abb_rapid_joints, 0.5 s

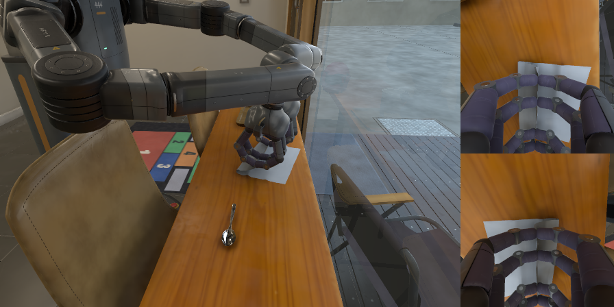R joints 62 49 -69 83 -100 95 48, 598 -214 24, -18 5 -98, -94 27 18, 0, tips 22 -8 156, 22 7 157, -22 7 157, -22 -7 156. L joints 84 4 -101 50 -82 87 30, 636 -87 25, -17 5 -98, 94 -27 -18, 0, tips 22 8 156, 22 -8 157, -22 -8 157, -22 9 157. Torso joints 540. Camera 607 -899 436, -11 87 -49, 99 11 -2
T_ROB_R: MoveAbsJ [62.5,48.6,-69.0,83.0,-100.1,94.9,47.7], vmax, fine, tool0;
T_ROB_R: g_MoveTo 0.0;
T_ROB_R: Set_thumb [22.1,-7.9,156.2];
T_ROB_R: Set_index [22.1,7.3,156.5];
T_ROB_R: Set_middle [-22.1,7.0,157.0];
T_ROB_R: Set_ring [-22.1,-6.6,156.3];
T_ROB_L: MoveAbsJ [84.2,3.5,-101.1,49.7,-82.0,86.6,29.6], vmax, fine, tool0;
T_ROB_L: g_MoveTo 0.0;
T_ROB_L: Set_thumb [22.1,8.1,156.1];
T_ROB_L: Set_index [22.1,-7.5,156.9];
T_ROB_L: Set_middle [-22.1,-7.7,156.9];
T_ROB_L: Set_ring [-22.1,8.7,156.6];
Set_torso [539.6];

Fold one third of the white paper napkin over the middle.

T_ROB_R: MoveAbsJ [62.5,48.9,-69.0,83.8,-100.5,94.6,48.1], vmax, fine, tool0;
T_ROB_R: Set_thumb [22.1,1.2,150.3];
T_ROB_R: Set_index [22.1,-8.7,146.4];
T_ROB_R: Set_middle [-22.1,-8.0,147.5];
T_ROB_R: Set_ring [-22.1,8.6,146.6];
T_ROB_L: MoveAbsJ [84.4,4.0,-101.2,50.6,-82.3,86.0,30.1], vmax, fine, tool0;
T_ROB_L: Set_thumb [22.1,-1.6,150.1];
T_ROB_L: Set_index [22.1,6.7,147.1];
T_ROB_L: Set_middle [-22.1,7.4,147.5];
T_ROB_L: Set_ring [-22.1,-6.9,147.2];
